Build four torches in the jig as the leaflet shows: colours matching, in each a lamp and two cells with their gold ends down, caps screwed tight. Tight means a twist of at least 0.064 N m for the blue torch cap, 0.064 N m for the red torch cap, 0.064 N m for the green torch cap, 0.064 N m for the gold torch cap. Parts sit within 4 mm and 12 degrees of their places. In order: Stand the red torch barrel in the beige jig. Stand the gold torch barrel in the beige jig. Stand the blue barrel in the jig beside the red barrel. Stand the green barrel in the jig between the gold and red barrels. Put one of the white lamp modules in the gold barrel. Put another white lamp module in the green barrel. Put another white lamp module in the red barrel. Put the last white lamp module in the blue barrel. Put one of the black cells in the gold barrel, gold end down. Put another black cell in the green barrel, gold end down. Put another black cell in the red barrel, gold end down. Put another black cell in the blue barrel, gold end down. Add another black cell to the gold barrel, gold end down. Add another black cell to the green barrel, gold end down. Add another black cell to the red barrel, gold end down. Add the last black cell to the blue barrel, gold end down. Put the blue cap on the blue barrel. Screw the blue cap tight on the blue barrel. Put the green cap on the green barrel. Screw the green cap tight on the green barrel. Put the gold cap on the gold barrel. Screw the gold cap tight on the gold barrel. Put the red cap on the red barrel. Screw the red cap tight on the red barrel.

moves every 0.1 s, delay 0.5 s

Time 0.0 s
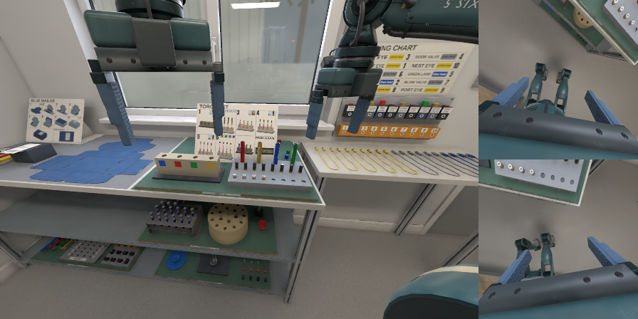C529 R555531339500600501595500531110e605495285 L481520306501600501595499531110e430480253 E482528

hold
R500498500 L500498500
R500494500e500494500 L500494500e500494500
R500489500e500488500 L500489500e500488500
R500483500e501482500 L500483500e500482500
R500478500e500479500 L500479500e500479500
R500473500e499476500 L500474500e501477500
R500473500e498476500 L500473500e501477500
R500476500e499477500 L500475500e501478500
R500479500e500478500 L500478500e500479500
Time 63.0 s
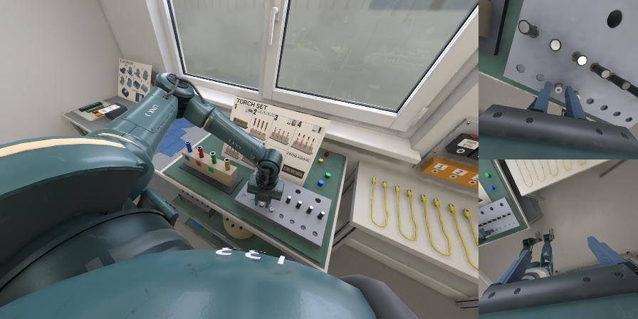C545 R624525250500600501579500439110e607489179 L525634330500600500596500472020e463541347 E538544

L493482503
L481474507
L469472512e461481496
L461472516
L458474518
L458476520
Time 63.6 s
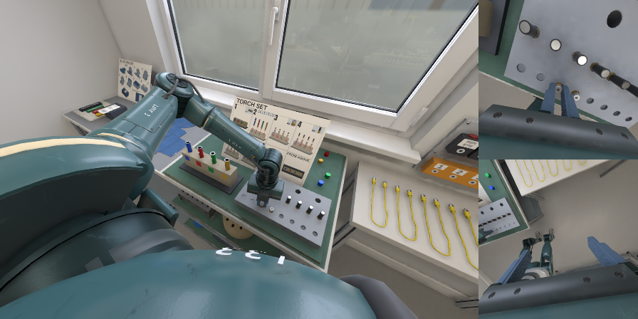C545 R624525250500600501579500439110e607489179 L525633330500600500596500472013e462540347 E538544

L459477521
L459478524
L460479527
L461480530
L463481532
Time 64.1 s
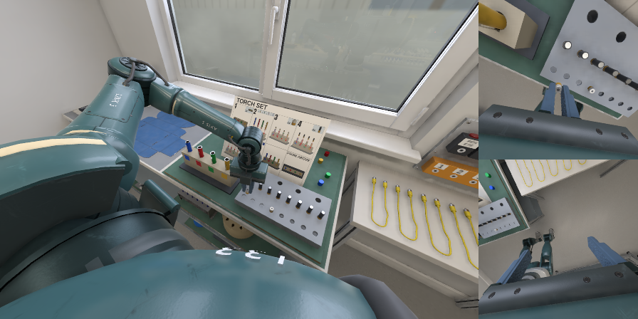C545 R624524250500600501579500439110e607489179 L507617338500600500596500472013e435532342 E538544

L465483535
L467484538
L469486540
L470488541
L472492542501500500500e499496500
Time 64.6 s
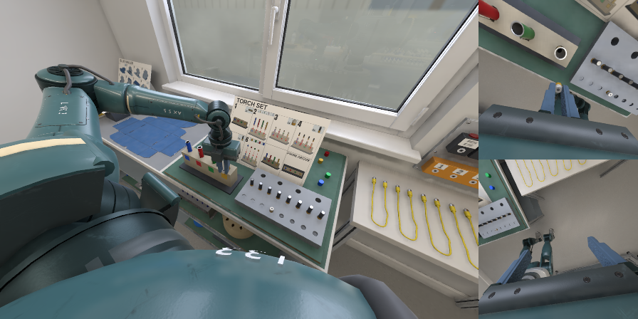C545 R624524250500600501579500439110e607489179 L486606351500600500596500472013e413535330 E538544

L474498540
L482505529
L490510517
L496508507
hold
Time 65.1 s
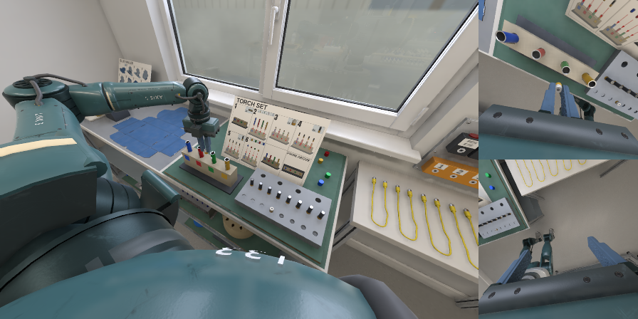C545 R624524250500600501579500439110e607489179 L469598371500600499596500472013e408536326 E538544

hold
hold
L501504501
L501509501
L500511500
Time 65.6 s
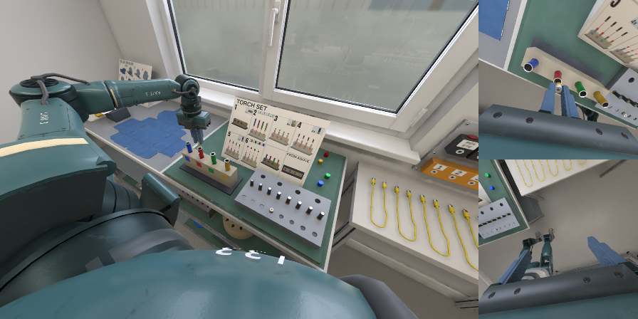C545 R624525250500600501579500439110e607489178 L462602382500600500596500472013e410537328 E538544

L499510500
L500510500
L500509500
hold
hold
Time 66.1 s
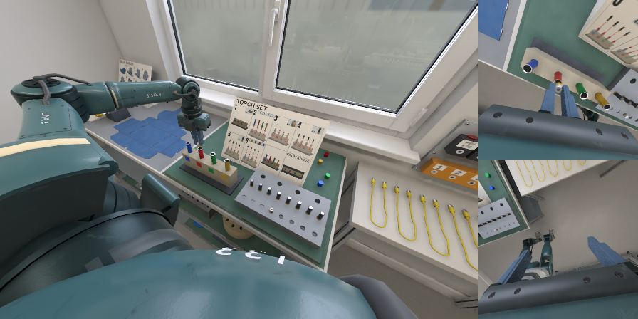C545 R624525250500600501579500439110e607489179 L462604382500600500596500472013e410537328 E538544

L500500500
hold
L500500500500500500515
hold
hold
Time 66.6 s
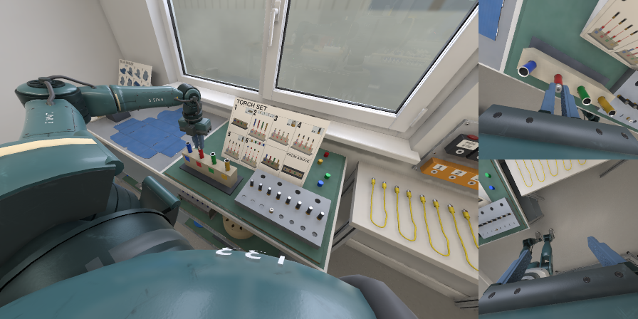C545 R624525250500600501579500439110e607489179 L462608382500600500596500472013e411538328 E538544

hold
hold
hold
hold
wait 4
L504492495
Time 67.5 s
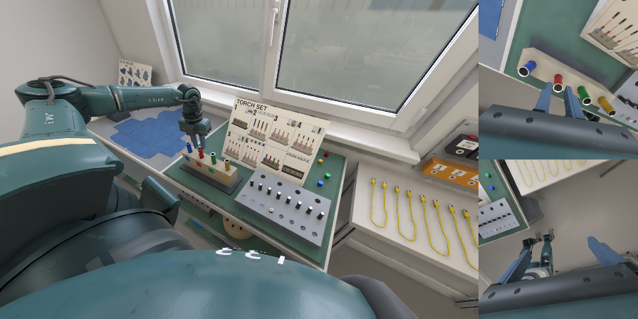C545 R624525250500600501579500439110e607489179 L462608382500600500596500472028e411538328 E538544

L508484489
L517484476
L526490464
L532497456
L534503456
